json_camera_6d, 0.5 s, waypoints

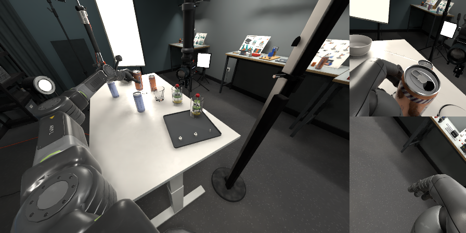R 548 174 5, 4 78 62, 63 -50 59, 96, tips 15 -12 123, 21 106 124, 4 106 125, -13 107 122, -28 104 102. L -249 -250 790, 70 27 66, 34 68 -64, 42, tips 15 -16 124, 24 -72 125, 6 -75 125, -10 -42 56, -22 -41 51. Base. Head 39 36. Camera 462, -4 -78 -62
{"right": {"position": [0.548, 0.174, 0.005], "rotation": [-0.773, -0.372, 0.514, 0.633, -0.502, 0.588], "gripper": 0.096, "thumb": [0.015, -0.012, 0.123], "index": [0.021, 0.106, 0.124], "middle": [0.004, 0.106, 0.125], "ring": [-0.013, 0.107, 0.122], "little": [-0.028, 0.104, 0.102]}, "left": {"position": [-0.249, -0.250, 0.790], "rotation": [0.630, -0.677, -0.380, 0.345, 0.682, -0.645], "gripper": 0.042, "thumb": [0.015, -0.016, 0.124], "index": [0.024, -0.072, 0.125], "middle": [0.006, -0.075, 0.125], "ring": [-0.010, -0.042, 0.056], "little": [-0.022, -0.041, 0.051]}, "base": [0.000, 0.000, 0.000], "head": [0.689, 0.623]}

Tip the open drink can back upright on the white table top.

{"right": {"position": [0.548, 0.174, 0.005], "rotation": [-0.773, -0.372, 0.515, 0.634, -0.503, 0.588], "gripper": 0.096, "thumb": [0.015, -0.012, 0.123], "index": [0.021, 0.106, 0.124], "middle": [0.004, 0.106, 0.125], "ring": [-0.013, 0.107, 0.122], "little": [-0.028, 0.104, 0.102]}, "left": {"position": [-0.284, -0.155, 0.816], "rotation": [0.489, -0.808, -0.328, 0.430, 0.551, -0.716], "gripper": 0.027, "thumb": [0.017, -0.043, 0.119], "index": [0.023, -0.060, 0.122], "middle": [0.006, -0.062, 0.121], "ring": [-0.011, -0.042, 0.056], "little": [-0.021, -0.041, 0.052]}, "base": [0.000, 0.000, 0.000], "head": [0.687, 0.621]}
